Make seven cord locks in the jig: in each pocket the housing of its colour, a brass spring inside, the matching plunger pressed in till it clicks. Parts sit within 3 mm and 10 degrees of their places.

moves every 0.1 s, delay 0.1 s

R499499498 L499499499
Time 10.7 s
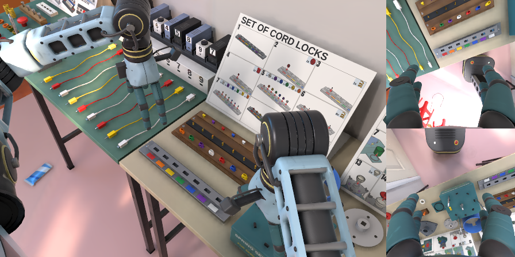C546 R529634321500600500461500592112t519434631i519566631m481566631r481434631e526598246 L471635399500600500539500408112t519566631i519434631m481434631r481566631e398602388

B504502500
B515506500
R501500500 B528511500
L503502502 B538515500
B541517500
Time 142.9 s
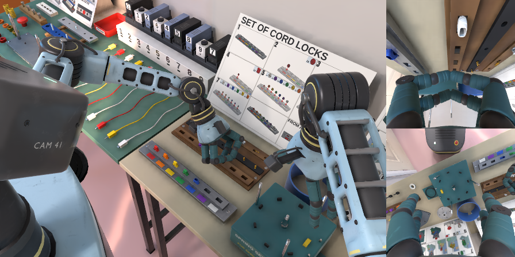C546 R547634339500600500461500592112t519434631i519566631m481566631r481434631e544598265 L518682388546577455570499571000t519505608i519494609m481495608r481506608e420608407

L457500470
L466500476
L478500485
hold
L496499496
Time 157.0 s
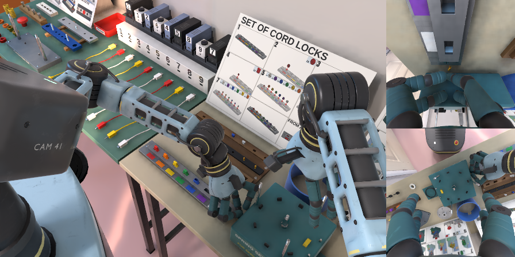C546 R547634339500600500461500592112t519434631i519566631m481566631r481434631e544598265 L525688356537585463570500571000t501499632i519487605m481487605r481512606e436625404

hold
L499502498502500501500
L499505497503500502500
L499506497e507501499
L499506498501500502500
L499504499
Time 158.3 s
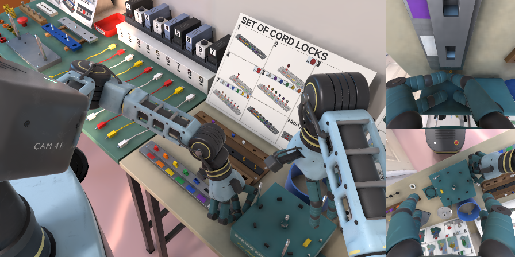C546 R547634339500600500461500592112t519434631i519566631m481566631r481434631e544598265 L525691356536586464570500571000t501499632i519487605m481487605r481512606e437625404

L498500501503500502500
L498500502504500503500
L498499502504500504500t500501500
L498499503505500505500
L497499503505500505500
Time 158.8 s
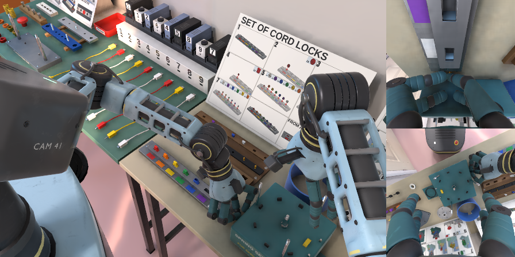C546 R547634339500600500461500592112t519434631i519566631m481566631r481434631e544598265 L525691356533589468570500571000t501499632i519487605m481487605r481512606e438626404

L497499502505500505500t500501500
L498499501504500504500
L499499500503500503500
L499498499
L499495498502500502500
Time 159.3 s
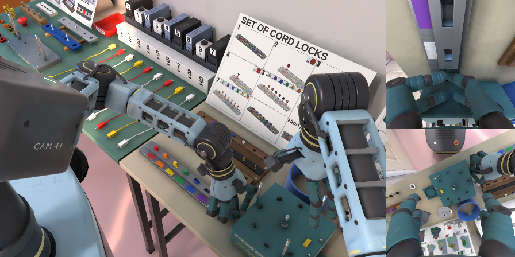C546 R547634339500600500461500592112t519434631i519566631m481566631r481434631e544598265 L524691358527592473570500571000t501500632i519487605m481487605r481512606e440626404

L499493496504500503500
L497493492506500506500
L495494488508500508500
L495496489
L497497494504500504500
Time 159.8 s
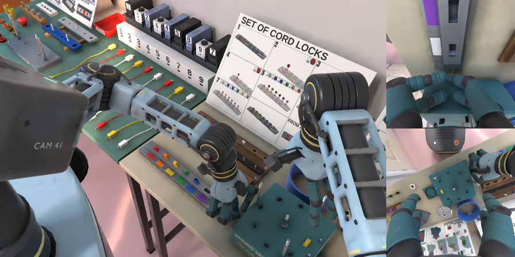C546 R547634339500600500461500592112t519434631i519566631m481566631r481434631e544598265 L523689356521596479570500571000t501500632i519487605m481487605r481512606e445627403

hold
hold
hold
hold
L499504498502500501500
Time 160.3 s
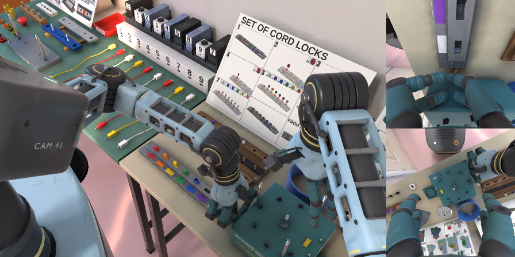C546 R547634339500600500461500592112t519434631i519566631m481566631r481434631e544598265 L522689355518597481570500571000t501500632i519487605m481487605r481512606e446627403

L499508499503500502500
L499509499
L499507500t500499500
L501504501
L503502503
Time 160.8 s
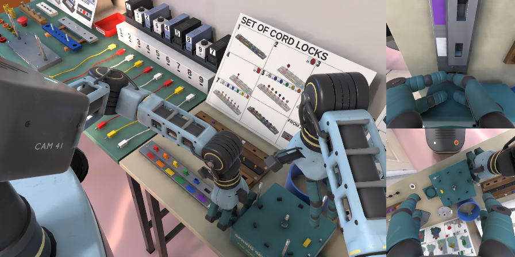C546 R547634339500600500461500592112t519434631i519566631m481566631r481434631e544598265 L522692355516597484570500571000t501500632i519487605m481487605r481512606e447628402

L504501504
L506501505t500502501
L507500506
L507500507499500499500t500504502
L507501507497500497500t500505502
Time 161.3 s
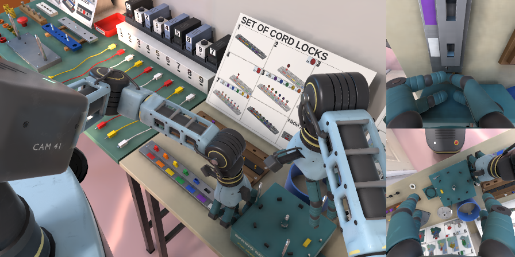C546 R547634339500600500461500592112t519434631i519566631m481566631r481434631e544598265 L524692357516597484571500571000t501497631i519487605m481487605r481512606e448628402

L506501508495500495500
L506501507493500493500t500505502
L505501508493500492500t500505502
L506501507493500493500t500506502
L505501507495500494500
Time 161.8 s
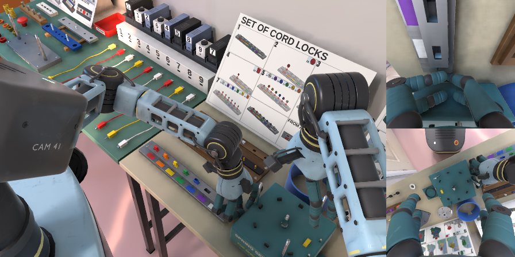C546 R547634339500600500461500592112t519434631i519566631m481566631r481434631e544598265 L527692360525594475571500571000t501499632i519487605m481487605r481512606e444627403

L503499504496500495500
L501497502t500505502
L501493501498500498500
L502489501
L502490501t500498499
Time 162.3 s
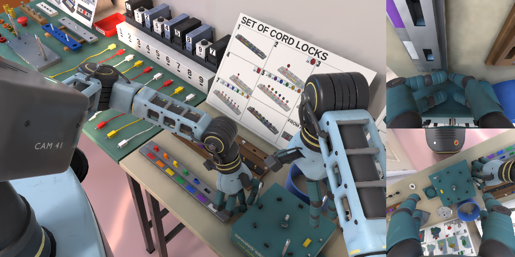C546 R547634339500600500461500592112t519434631i519566631m481566631r481434631e544598265 L528691362528591471571500571000t501503634i519487605m481487605r481512606e442626403

L501493500t500496499
hold
Lt500498499
hold
hold
L502500498496500496500
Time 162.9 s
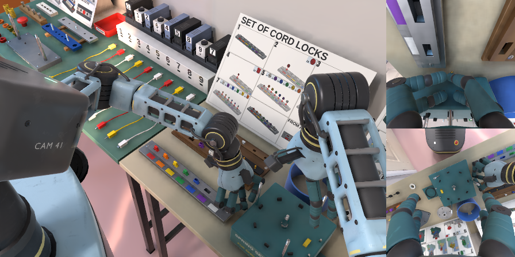C546 R547634339500600500461500592112t519434631i519566631m481566631r481434631e544598265 L529689362529591471571500571000t501500632i519487605m481487605r481512606e442626404

L503501497492500492500
L505501497489500488500
L504501497488499488500
L503501498491499491500
L502500499
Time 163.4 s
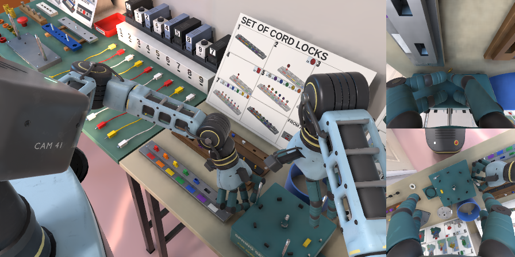C546 R547634339500600500461500592112t519434631i519566631m481566631r481434631e544598265 L530689361539583461571500571000t501500632i519487605m481487605r481512606e438626404

hold
hold
hold
L499502498
L500505496
L500507496
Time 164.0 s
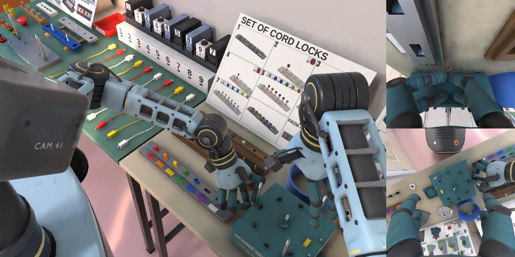C546 R547634339500600500461500592112t519434631i519566631m481566631r481434631e544598265 L531689361542581458570500571000t501500632i519487605m481487605r481512606e436626404

L500506497
hold
L499502499
L499501500501500500500
L499500502502500501500
